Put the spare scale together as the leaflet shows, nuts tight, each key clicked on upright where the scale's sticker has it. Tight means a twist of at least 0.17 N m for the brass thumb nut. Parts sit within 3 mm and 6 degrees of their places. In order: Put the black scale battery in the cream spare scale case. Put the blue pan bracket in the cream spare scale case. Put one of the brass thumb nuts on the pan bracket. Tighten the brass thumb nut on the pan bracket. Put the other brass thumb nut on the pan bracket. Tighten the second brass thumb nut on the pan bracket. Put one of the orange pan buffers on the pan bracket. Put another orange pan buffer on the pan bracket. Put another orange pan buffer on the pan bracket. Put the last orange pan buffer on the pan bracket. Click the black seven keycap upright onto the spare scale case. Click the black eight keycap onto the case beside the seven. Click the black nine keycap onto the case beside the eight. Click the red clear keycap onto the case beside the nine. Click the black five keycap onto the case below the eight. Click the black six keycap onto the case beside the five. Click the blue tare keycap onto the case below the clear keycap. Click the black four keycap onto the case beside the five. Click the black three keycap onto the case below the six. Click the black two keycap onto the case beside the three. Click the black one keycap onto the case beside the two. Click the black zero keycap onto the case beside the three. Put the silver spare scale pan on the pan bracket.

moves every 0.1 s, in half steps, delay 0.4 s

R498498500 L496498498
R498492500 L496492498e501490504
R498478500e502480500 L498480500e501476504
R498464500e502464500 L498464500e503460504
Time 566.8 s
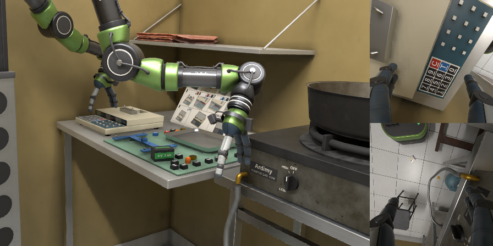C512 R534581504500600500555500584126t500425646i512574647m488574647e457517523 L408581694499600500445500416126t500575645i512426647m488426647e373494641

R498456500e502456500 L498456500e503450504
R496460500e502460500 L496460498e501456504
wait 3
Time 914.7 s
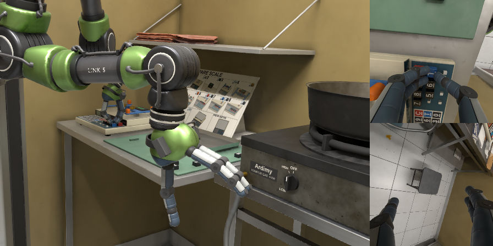C512 R511567410553581475573441465126t500425646i512574647m488574647e419511453 L426589660503600503424504435009t500513645i512488646m488487646e428508587

L570502394511506491500
L587510372513506490500
L597516355512506487500t500499500
L600518347510504487500
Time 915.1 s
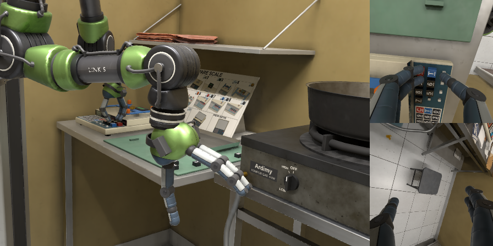C512 R511567410553581475573441465126t500425646i512574647m488574647e419511453 L429585655504600505423507436031t500525645i512477646m488478646e427510579

L602518341507502489500
L603516338505500489500
L609512336503498490500
L613508339501498490500
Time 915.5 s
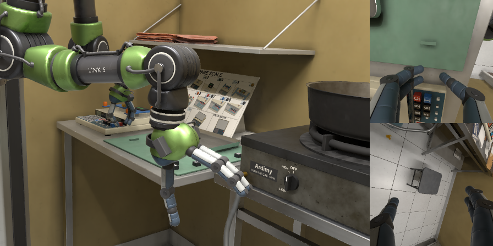C512 R511567410553581475573441465126t500425646i512574647m488574647e419511453 L443587635510599512422515439030t500524645i512477647m488477646e425514558

L617506341
L619506341499498494500
L620504346497498496500
L618504349494498497500
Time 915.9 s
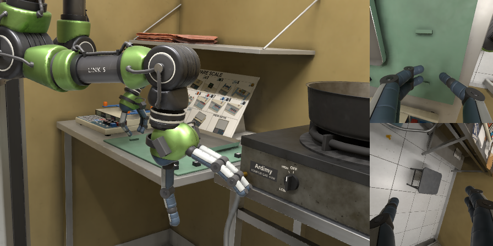C512 R511567410553581475573441465126t500425646i512574647m488574647e419511453 L459589611515598515423521439030t500524645i512477647m488477646e417514543

L613500355494498501500
L604500364492498503500
L587500384491498505500
L568504408491500507500
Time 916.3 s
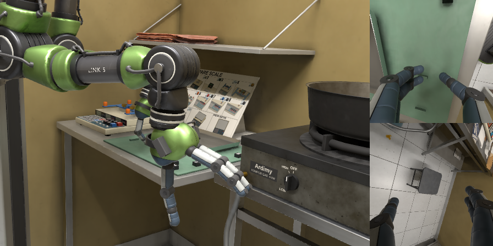C512 R511567410553581475573441465126t500425646i512574647m488574647e419511453 L477589588516597516424523439030t500524645i512477647m488477646e411514544

L548508437491500507500
L531510460493500507500
L519510478493500505500
L512510487495500505500
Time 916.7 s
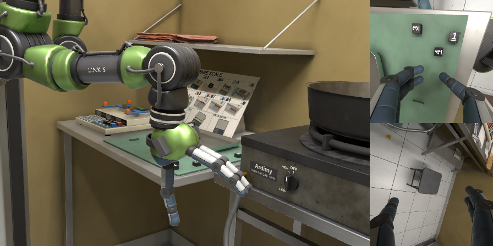C512 R511567410553581475573441465126t500425646i512574647m488574647e419511453 L491589569514598513425519437030t500524645i512477647m488477646e417514550

L505508493496500503500
L502508496
L502506498498500502500
L502504498
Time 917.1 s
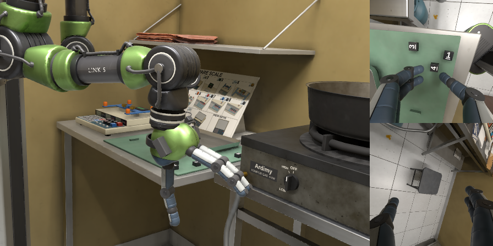C512 R511567410553581475573441465126t500425646i512574647m488574647e419511453 L495590564510599510424514437030t500524645i512477647m488477646e421515551

hold
hold
hold
hold
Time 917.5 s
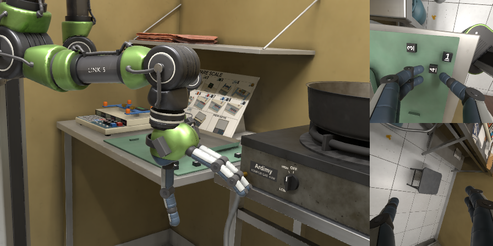C512 R511567410553581475573441465126t500425646i512574647m488574647e419511453 L495591564509599508424512436030t500524645i512477647m488477646e422515551

hold
L502504498
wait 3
L502518498498500504500
L502532498495498505500
L504538499
L504534499
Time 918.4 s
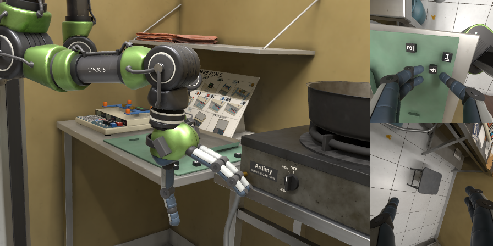C512 R511567410553581475573441465126t500425646i512574647m488574647e419511453 L495591564509599508424512436030t500524645i512477647m488477646e422515551

L504524499500500502500
L502516498
L502512498
Lt500496500i500505500m500504500
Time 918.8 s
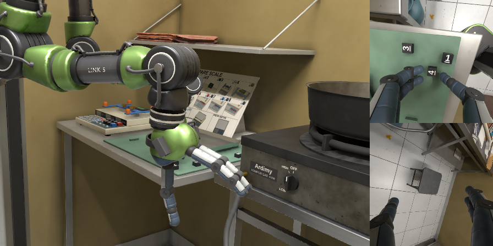C512 R511567410553581475573441465126t500425646i512574647m488574647e419511453 L495596564507600506424509436030t500524645i512477647m488477646e425515552

L502506498t500490500m500505500
Lt500495500i500506500
Lt500495500i500506500m500505500
Lt500499500i500506500m500505500
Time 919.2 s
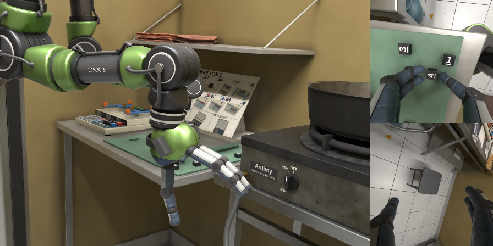C512 R511567410553581475573441465126t500425646i512574647m488574647e419511453 L495598564506600506424509436028t500523645i512478647m488478646e426515552

Li500501500m500502500
Lt500496498i500503498m500501499
Lt500493497i500505497m500503498
L502498498t500491496i500507497m500506497
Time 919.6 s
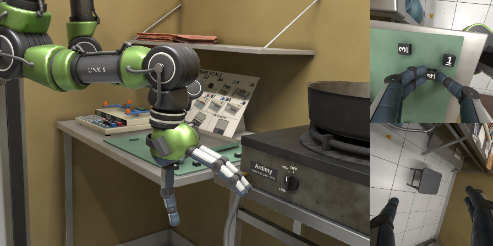C512 R511567410553581475573441465126t500425646i512574647m488574647e419511453 L495598564506600506424509436017t500518646i512484647m488483647e426515552

L502478500505500495500t500492497
L495456505509500489500m500506498
L478450528512500487500
L459456555510500487500
L433472588509500489500
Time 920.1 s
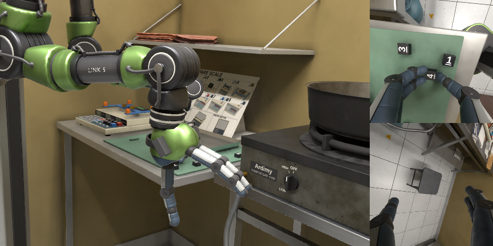C512 R511567410553581475573441465126t500425646i512574647m488574647e419511453 L495598563506600506424509436016t500516645i512484646m488483646e426515552

L411486616507500491500
L397496632507500493500
L392500642507502495500
L390502641506502499500
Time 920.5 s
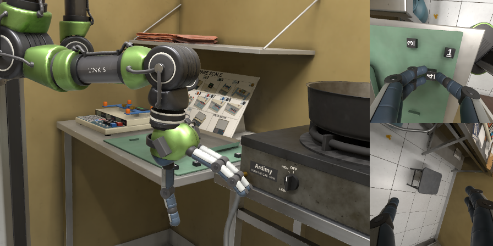C512 R511567410553581475573441465126t500425646i512574647m488574647e419511453 L492591567512599511425516436016t500516645i512484646m488483646e419515550

L391500644
L391496646503502504500
L392492652
L392488656501500508500
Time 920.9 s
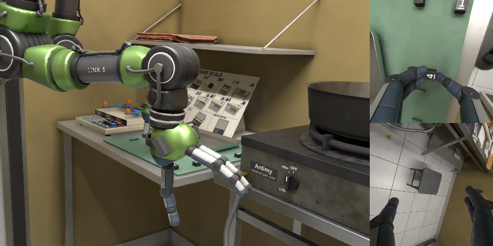C512 R511567410553581475573441465126t500425646i512574647m488574647e419511453 L478589586517598513425522437016t500516645i512484646m488483646e411514544

L393488660499500508500
L392486658497500510500
L388486653497500510500
L388482651495498509500
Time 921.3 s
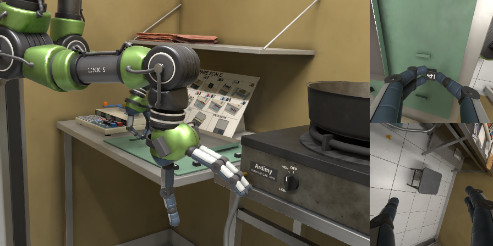C512 R511567410553581475573441465126t500425646i512574647m488574647e419511453 L461588609518597514425523438016t500516645i512484646m488483646e416514542

L391478650495498509500
L394476656495498511500
L394476658493498511500
L401486651
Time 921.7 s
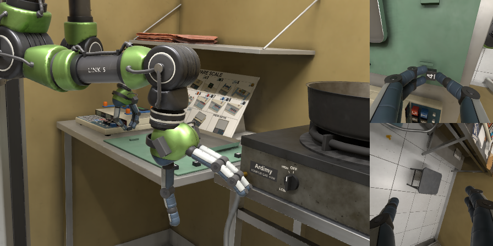C512 R511567410553581475573441465126t500425646i512574647m488574647e419511453 L444587633515598512424519438016t500516645i512484646m488483646e424515555

L409496632495498507500
L427508598
L447514566497498506500
L469516536
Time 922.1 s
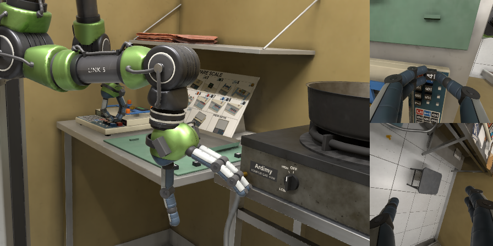C512 R511567410553581475573441465126t500425646i512574647m488574647e419511453 L425583659510599508424513437016t500516645i512484646m488483646e426509584

L484516516
L495514505
L500512500
hold
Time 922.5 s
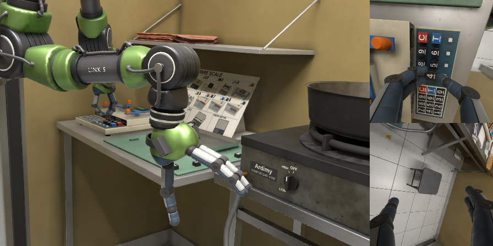C512 R511567410553581475573441465126t500425646i512574647m488574647e419511453 L414585675507600506424509436016t500516645i512484646m488483646e423501600

L502506496
hold
hold
hold
